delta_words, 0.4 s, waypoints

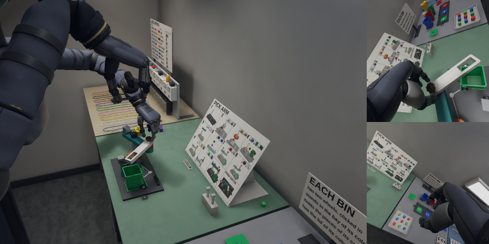R -111 231 561, 0 100 0, 93 0 37, 23, tips 14 21 124, 15 74 125, 6 43 74, -10 40 66, -21 39 59. L -139 593 996, -2 100 -1, -82 -1 58, 19, tips 15 -24 124, 15 -70 126, 6 -44 74, -10 -40 66, -21 -39 59. Base. Camera 788, 1 47 88, 100 -1 0

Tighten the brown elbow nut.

R right 0 open 1t500500500i500500500m500500499r500500500l500500500 L right 3 down 2 tipaway 1 ccw 38 tipright 1 open 1t500500500i500500500m500500500r500500499l500500500 B500500500
